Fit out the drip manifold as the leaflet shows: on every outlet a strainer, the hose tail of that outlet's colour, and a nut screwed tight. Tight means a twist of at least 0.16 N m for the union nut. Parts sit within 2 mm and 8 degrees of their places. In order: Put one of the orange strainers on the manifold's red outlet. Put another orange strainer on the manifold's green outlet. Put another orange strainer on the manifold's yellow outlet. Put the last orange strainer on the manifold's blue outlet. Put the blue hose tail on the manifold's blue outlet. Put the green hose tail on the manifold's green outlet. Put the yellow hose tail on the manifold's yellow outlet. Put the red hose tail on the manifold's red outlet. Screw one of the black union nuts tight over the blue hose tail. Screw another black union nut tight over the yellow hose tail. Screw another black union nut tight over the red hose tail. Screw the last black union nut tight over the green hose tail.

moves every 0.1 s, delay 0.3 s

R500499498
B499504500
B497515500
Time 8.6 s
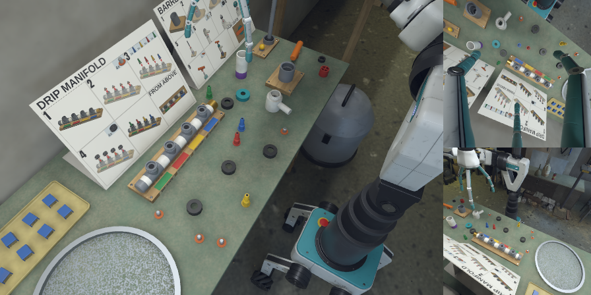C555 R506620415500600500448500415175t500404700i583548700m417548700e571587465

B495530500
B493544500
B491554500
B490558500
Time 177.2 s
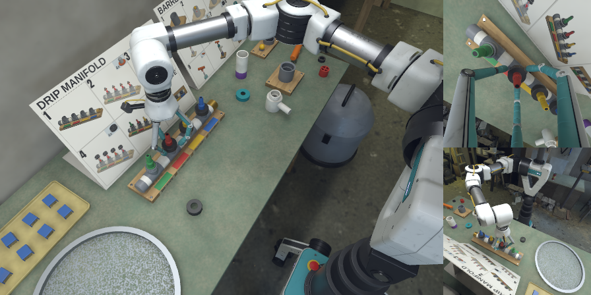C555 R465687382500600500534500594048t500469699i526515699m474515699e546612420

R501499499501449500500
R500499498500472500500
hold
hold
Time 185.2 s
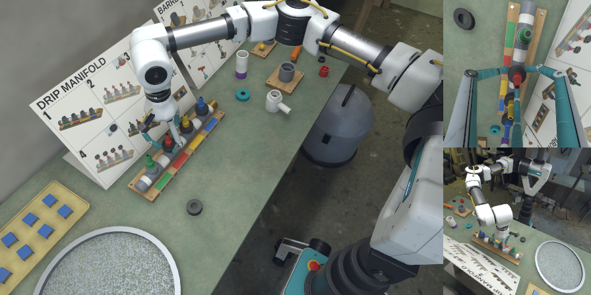C555 R465687382500600500440500580039t500474700i523513700m478513700e546613420

R501499499500572501500t500511497
R501498499500576501500i487493496
R500498499500577500500m512493496
R500498499500577500500t500512497i485492495m514491495
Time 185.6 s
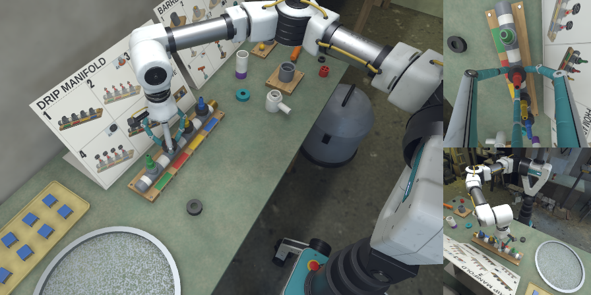C555 R465688382500600500483500599037t500475699i522512700m479512699e546613420

R500498499500577500500t500513497i484492495m515491495
R500498499500577501500t500511497i486493496m513492496
R500498499500578501500i487493496m512492496
R501498499500578500500t500510498
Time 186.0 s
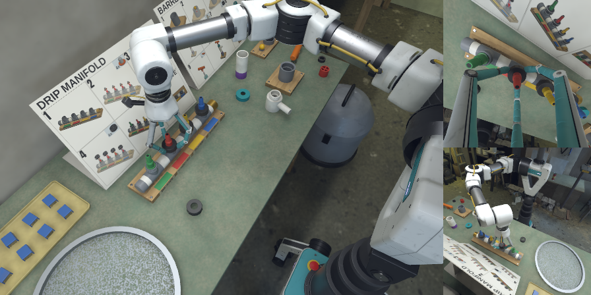C555 R465688382500600500556500583037t500475699i522512699m479512699e546612420

R501498499500578500500t500511497i486491495m515491495
R501498499500575500500t500513497i484490495m517490495
R500498499500564500500t500511497i486491495m515491495
R500498499500551500500t500513497i484491495m516490495
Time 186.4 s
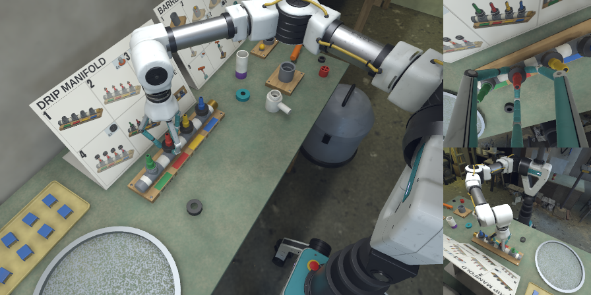C555 R465688382500600500600500508037t500475699i521513699m478513699e546612420

R501498499500541500500t500510498i487493496m512491496e499496499
R501498499501537500500i486492496m513491496
R501498499501536500500
R500498499500535500500t500511497i486491495m515490495
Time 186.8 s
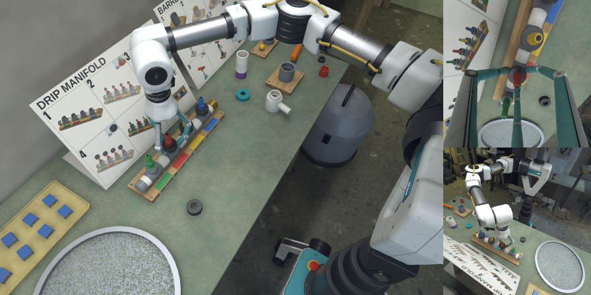C555 R465688382500600500574500433036t500476699i522512699m479513699e546612420

R500498499500535500500t500510497i487492496m513491496
R501498499500535500500i486492495
R501498499500536500500t500512497i482492495m514488495
R501498499500536500500t500513496i479493494m514485494
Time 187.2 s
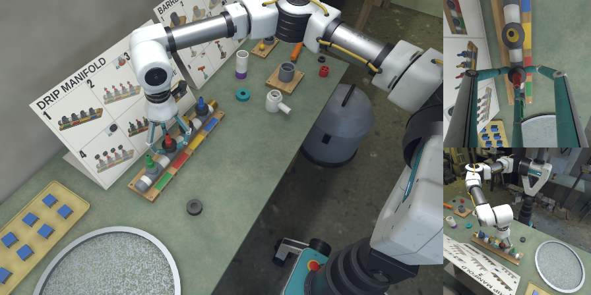C555 R465688382500600501533500406037t500476699i522512700m479513699e546610420

R501498499500536500500t500514496i478494493m514483494
R501498499500534500500i477495493
R501498498500528500500i477496494m513482494
R501499499500499500500i476498494m511480494
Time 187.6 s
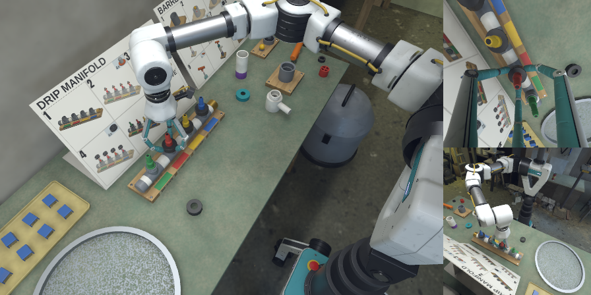C555 R465688382500600500493500400037t500476699i523510700m481515699e546610420

Ri476500494m511477494
Ri477502494m511476493
hold
hold
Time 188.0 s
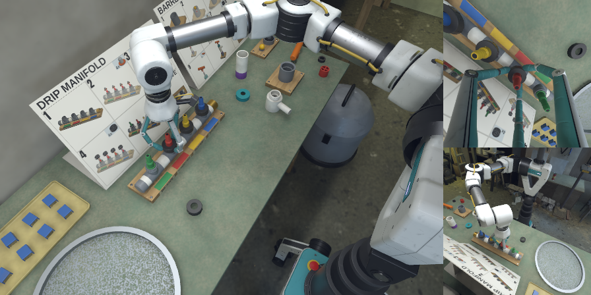C555 R465688382500600500464500407036t500476699i523507699m482518699e546610420

R498499499500503501500
R498499499501506501500i478501494m513477493
R498498499501508501500
R498498499500509500500
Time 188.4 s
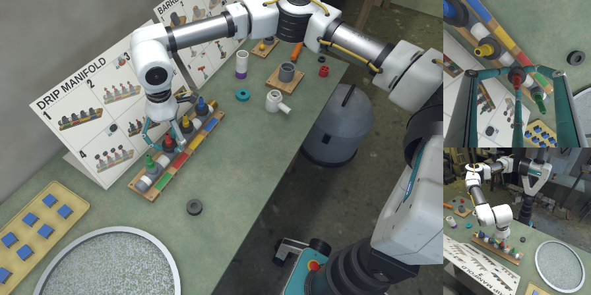C555 R465688382500600500475500403036t500476699i521510699m479516700e546610420

R498499499500510500500
R498499500500510500500
R500499499500499500500
hold
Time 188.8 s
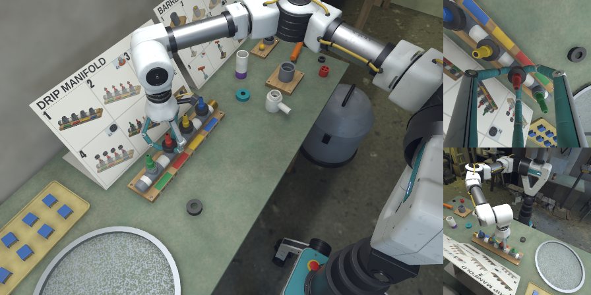C555 R465688382500600500469500405036t500476699i521509699m479516700e546610420

hold
hold
hold
R500499499500499500500t500510497i484501496m509482495
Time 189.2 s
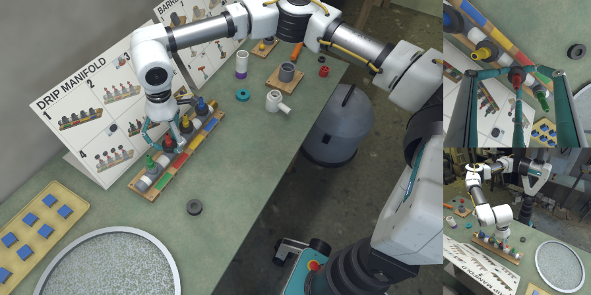C555 R465688382500600500466500406036t500476699i522509699m480517699e546610420

R500499499501498501500t500503499i494501499m503494499
R500499499501497501500t500499500i501500500m499500500
R500498499500494500500t500499500i501501500m499500500
R500493499500485500500t500498500i501501500m498500500
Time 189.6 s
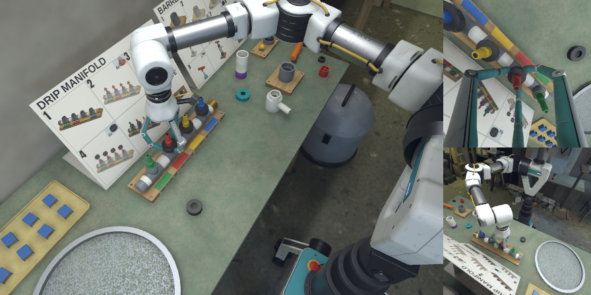C555 R465688382500600500468500405037t500476699i521509699m480517699e546610420

R500485498500474500500t500498500i501502500m498500500
R500472498500461500500t500495500i505504500m495502500
R501461497500450500500t500493500i507506500m494501500
R504452490501444500500i505505500m495499500
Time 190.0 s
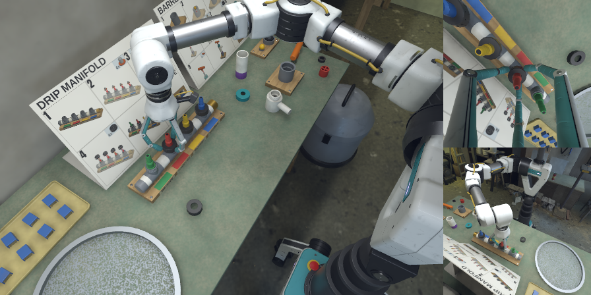C555 R465687382500600500478500402041t500473699i524510700m478518700e546610420

R508450481501441500500m497498500
R516465464501440500500
R521487451501440499500
R524510444500440499500i499501500
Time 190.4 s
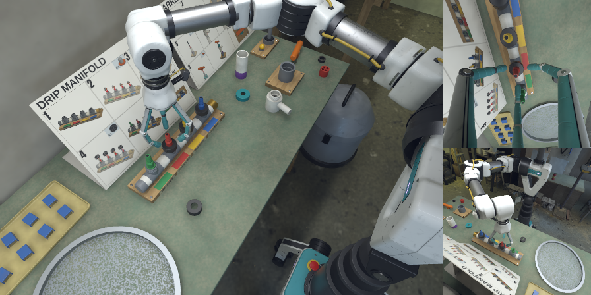C555 R466674381499600500534500406055t500466699i530516700m471518700e546605420

R525524443500440499500
R524533445500440499500
R524538448500440500500
R521540452500440500500
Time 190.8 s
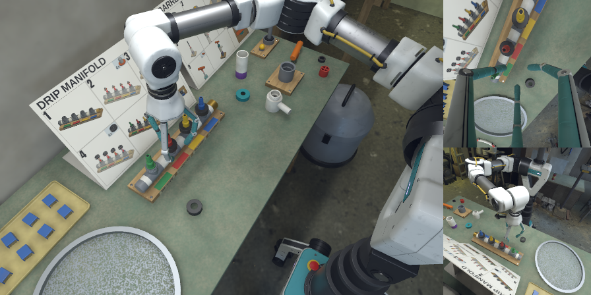C555 R472670365500600501587501450055t500466699i530517700m471517700e545602418

R519540458500442500500
R514537467500448499500
R511532476500458499500
R506525486500473500500
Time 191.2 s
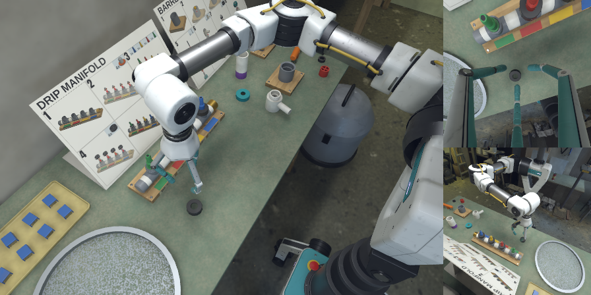C555 R480683349499600501598500518055t500466699i530517700m471517700e541609414

R503517492499486500500
R501509496
hold
hold
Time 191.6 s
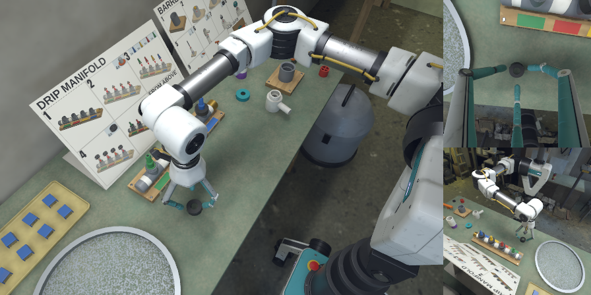C555 R483694341500600501581500559055t500466699i530517700m471517700e538615410

hold
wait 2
R502506500
R503512500
R503516500
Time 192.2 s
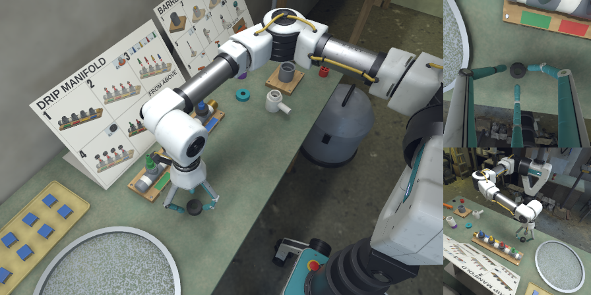C555 R483696341500600500579500561055t500466699i530517700m471517700e538617410

R501516499
R501513499
R500510499
R500505499
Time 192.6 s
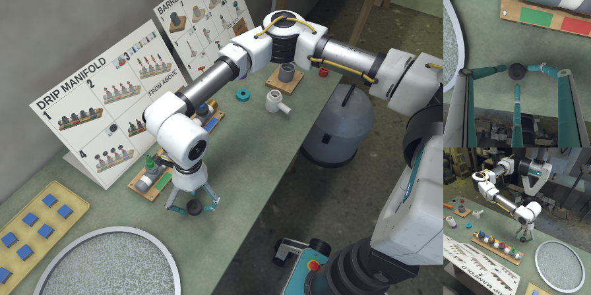C555 R484700341500600500579500561055t500466699i530517700m471517700e538619411

hold
hold
hold
R501499498501499500500t500504501i496497500m505497500
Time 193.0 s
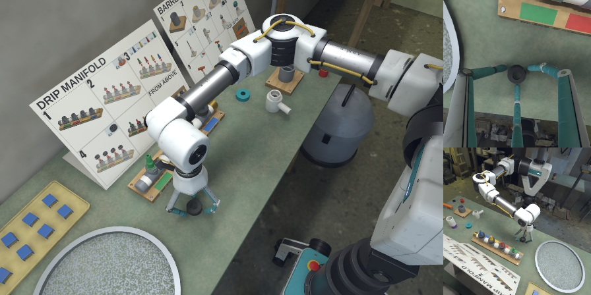C555 R484703341500600500579500561055t500466699i530517700m471517700e538621411

R501499498501497500500
R500499499500496500500t500505500i496497500m505497500
R500499499500495500500t500506500i495498500m505497500
R500499499500496500500t500506500i495498500m505497500
R500498499500494500500t500505500i495498500m505497500
R500494499500485500500t500503499i497498499m503498499
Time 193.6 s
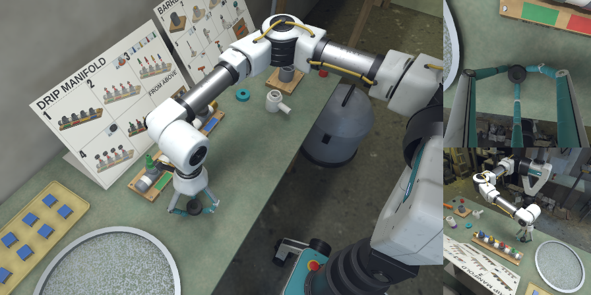C555 R484703341500600500578500563046t500470700i526514700m476515700e538621410

R500487500500473500500t500508498i491494497m510494497
R496477502500459500500t500513496i484490494m516490494
R491468506500448500500t500514496i482489494m519489494
R482460512500442500500m518489494
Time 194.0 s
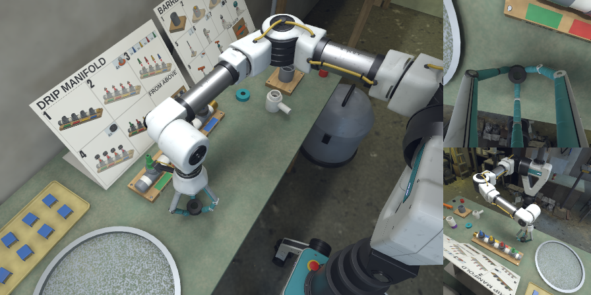C555 R484703341500600500572500569039t500475700i523514700m478513700e538620411

R476456519501439500500
R470454523500438500500
R467455525501438500500
R464458527500438500500
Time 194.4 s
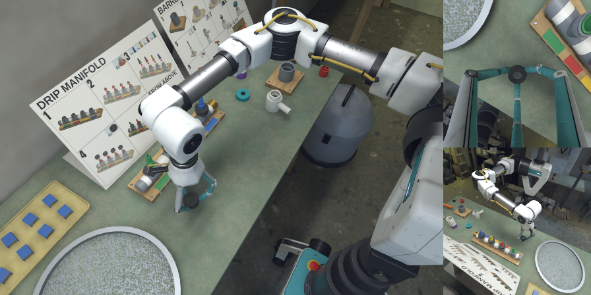C555 R481694343500600500527500596036t500476699i522513699m479513700e538616411

R463460528501438500500
R463465529501437500500
R464469527500438500500
R469480523500445500500
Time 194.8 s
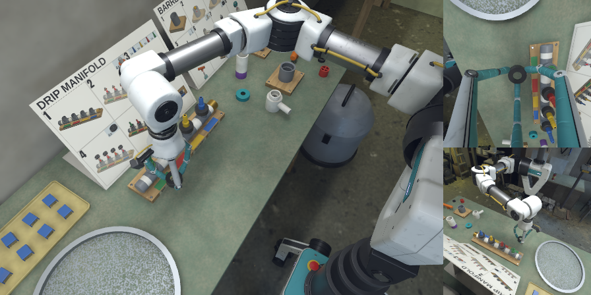C555 R470679352500600500457500590036t500476699i522513699m479513700e538608410

R475491519500455500500
R485500512501471501500
R493505505
hold
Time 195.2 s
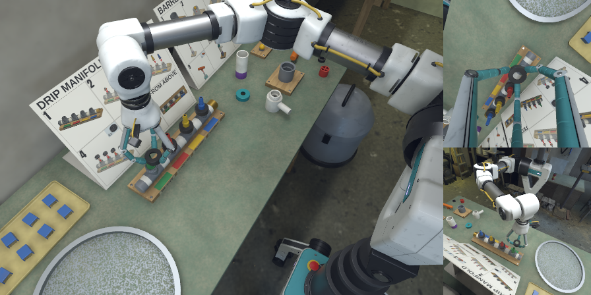C555 R459669360500600500412500548036t500476699i522513699m479513700e535604405

R500503499
hold
hold
hold
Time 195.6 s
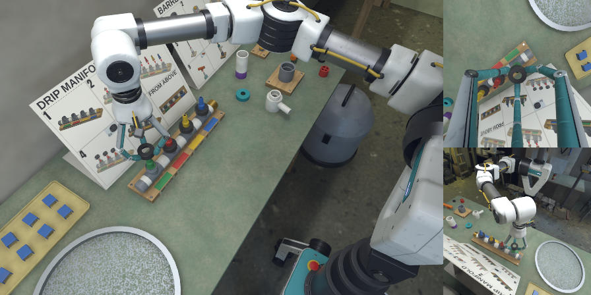C555 R454670365500600500401500517036t500476699i522513699m479513700e534605403

R501505499
R501513499
R501521499
R500525499
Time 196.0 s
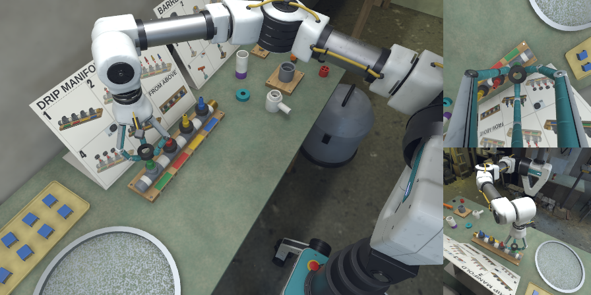C555 R454670365500600500401499517036t500476699i522513699m479513700e534605404

R500526499
R501524498
R501521498
R501517499i482491494
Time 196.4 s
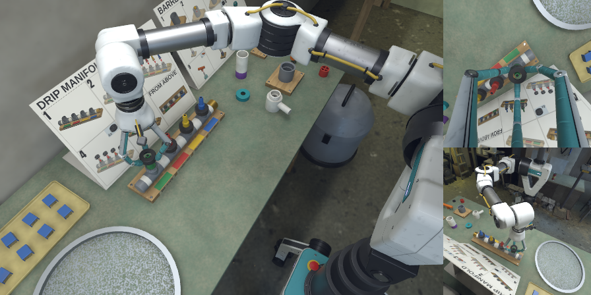C555 R454677365500600500401500517036t500476699i522513699m479513700e534608404

R501512499
R500509499
hold
hold
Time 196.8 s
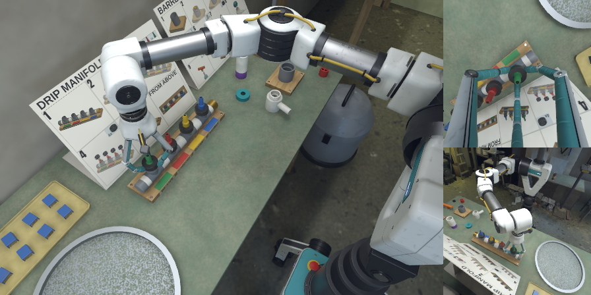C555 R454684365500600500401500517036t500476699i522513699m479513700e534612404

hold
R500500499500512500500
R500500499500527500500
R500500498500546500500
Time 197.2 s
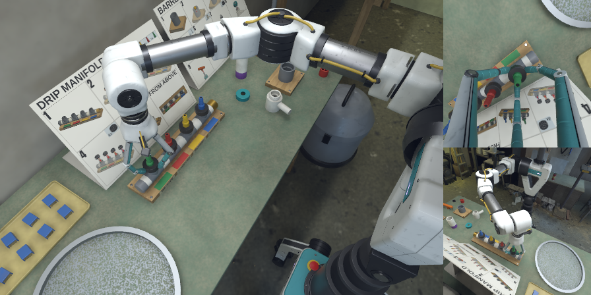C555 R454686365500600500401499517036t500476699i521513699m479512700e534613404

R500500498500560500500
R500500498500569500500
R500500498500573501500
R500500499500574501500m519490493
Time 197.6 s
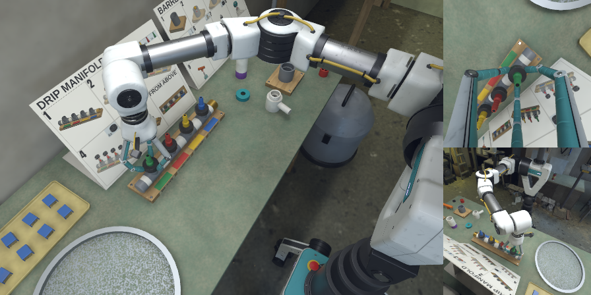C555 R454686365500600500409500541036t500476699i521513699m479512699e534613404

R500500499500575501500
R500500499500575500500e500498499
R500500499500575500500
R500500499500575500500
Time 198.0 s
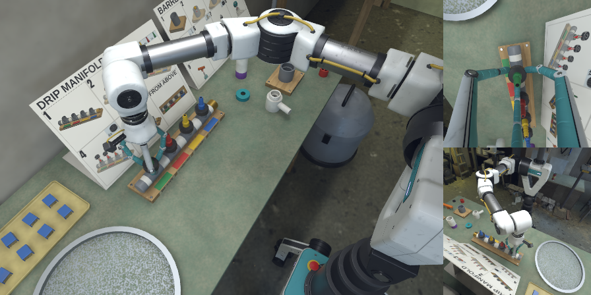C555 R454686365500600500467499595036t500476699i521513699m479513699e534613404

R500500499500575501500
R500500499500575501500
R500500499500575500500
R500500499500575500500
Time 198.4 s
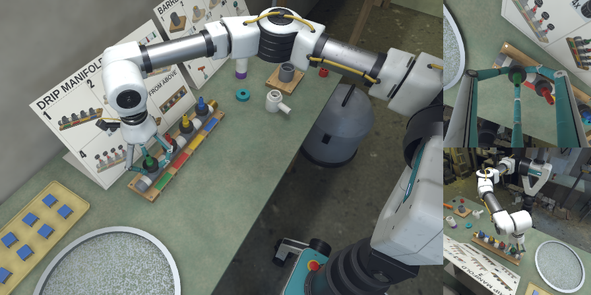C555 R454686364500600500560500580036t500476699i522513699m480513699e534612404

R500500499500575500500
R501499499500574500500
R501499499500574500500
R501500499500575500500
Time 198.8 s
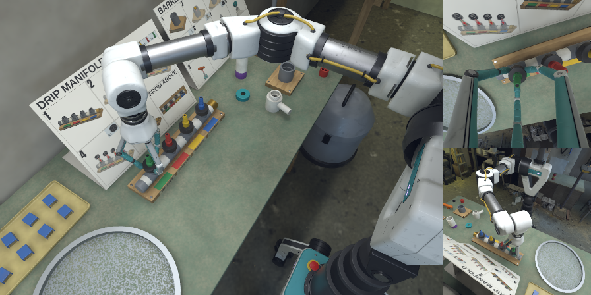C555 R454686364500600500600500506036t500476699i522513699m480513699e534612404

R501500499500575500500
R501499499500575500500m517489494
R501499498500575500500
R501499498500575500500
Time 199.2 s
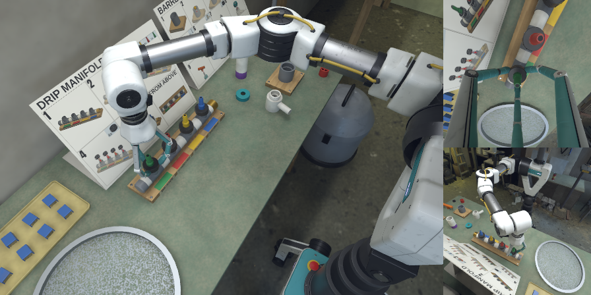C555 R454686365500600500570500428036t500476699i522513699m480513699e534612404

R501500498500575500500
R501500498500574500500
R501499498500570500500
R501499498500551500500
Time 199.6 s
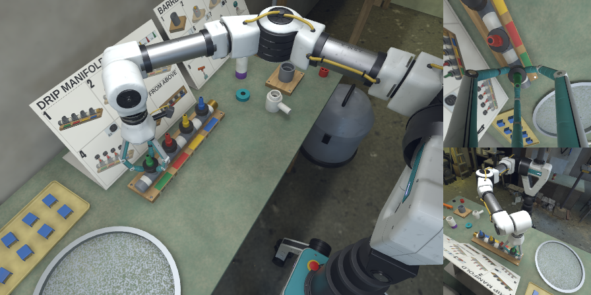C555 R454686365500600500501500400036t500476699i522513699m479513699e534612404

hold
hold
hold
hold
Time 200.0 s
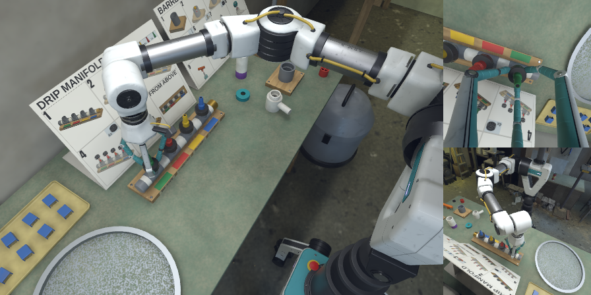C555 R454686365500600500427500432036t500476699i521513699m479512699e534612404

hold
R500499498500499500500t500507498i491495497m509495497
R500499498500496500500t500499500i500500501m500500501
R500499498500488500500i501500500m499500500
R500499498500477500500t500499500i501501500m499501500
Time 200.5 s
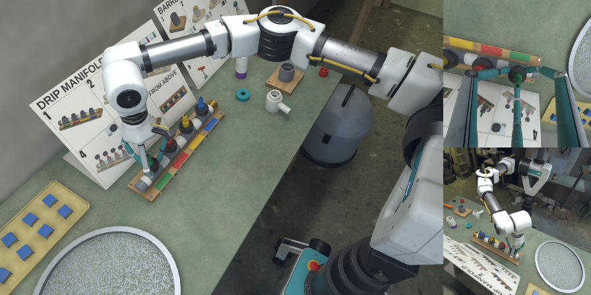C555 R454686365500600500424500436036t500476699i521513699m479512699e534612404

R500500499500459500500t500499500i502501500m499502500
R500499499500442500500t500498500i503501500m499502500
R501499499501431500500t500497500i503501500m498502500
R501499499501427500500t500498500i501501500
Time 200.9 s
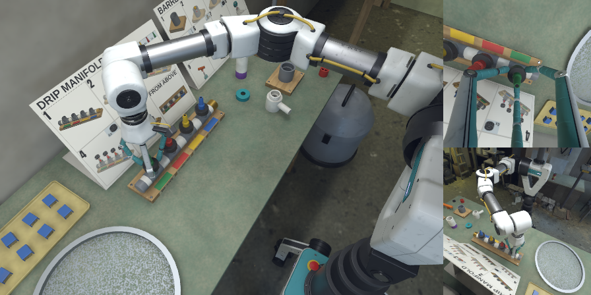C555 R454686364500600500435500424041t500473699i523514699m476513700e534612404

R501499499501426500500i501501500
R500499499500425500500i501500500m499500500
R500499499500425500500t500499500
R501499499500425500500
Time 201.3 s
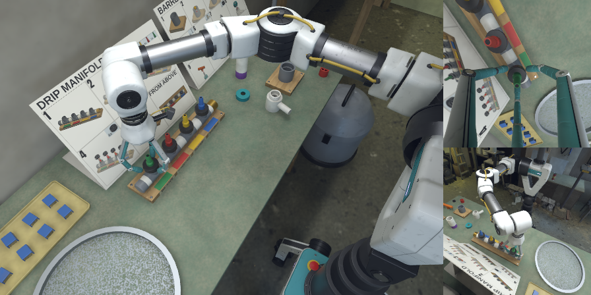C555 R454686364500600500507500400047t500470699i525515699m474515700e534612404

R501499499500425500500
R501499498500425500500
R500499498500425500500
R500499498501425500500
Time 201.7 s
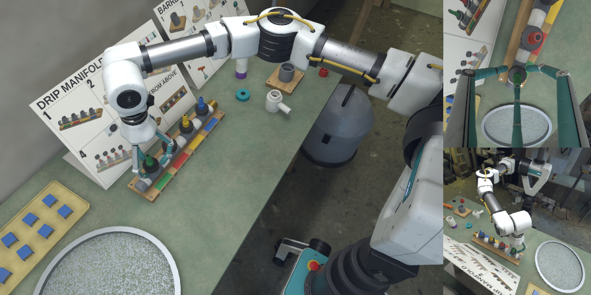C555 R454686365500600500574500433048t500469699i526515699m474515700e534612404

R501499499501425500500
R501499499501425500500
R501499499500425500500
R500499499500425500500
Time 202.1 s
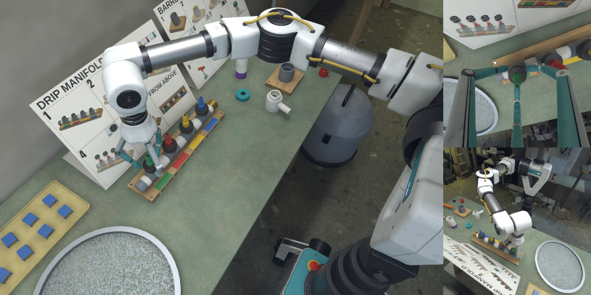C555 R454687364500600500597500524048t500469699i526515699m474515700e534613404

R500499499500425500500
R500498499500425500500
R501499499500425500500
R501499499501425500500
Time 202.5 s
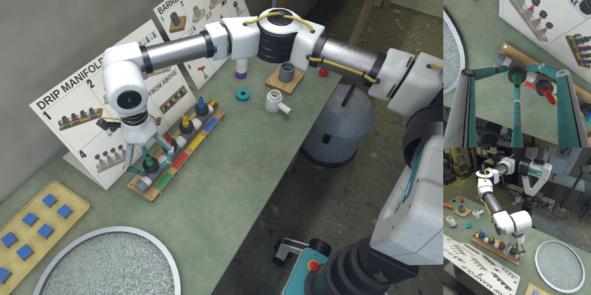C555 R454687364500600500554500584048t500469699i526515699m474515700e534613404

R501499499501425500500
R500499499501429500500
R500499499500449499500
hold
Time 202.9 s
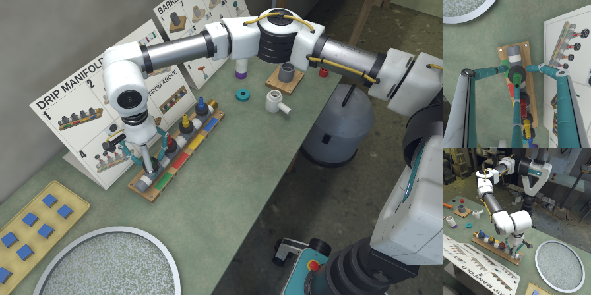C555 R454687365499600500461500592048t500469699i526515699m474515700e534613404

R501499498
hold
hold
hold
